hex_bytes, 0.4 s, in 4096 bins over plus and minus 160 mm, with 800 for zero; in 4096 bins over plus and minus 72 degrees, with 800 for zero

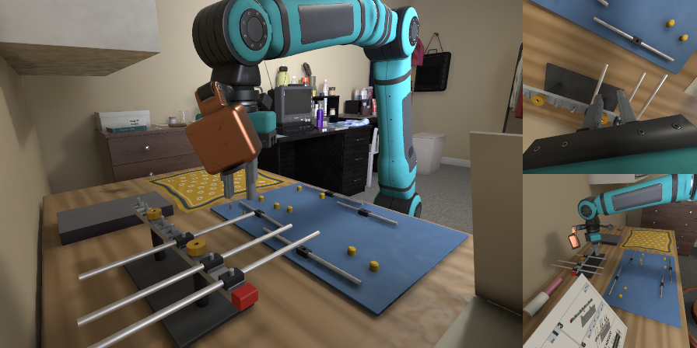R -38 143 414, 0 100 0, 97 0 -26, 26. Base. Camera 303, -1 27 96, 100 3 0

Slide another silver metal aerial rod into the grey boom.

91499D81E805801645C42800800800
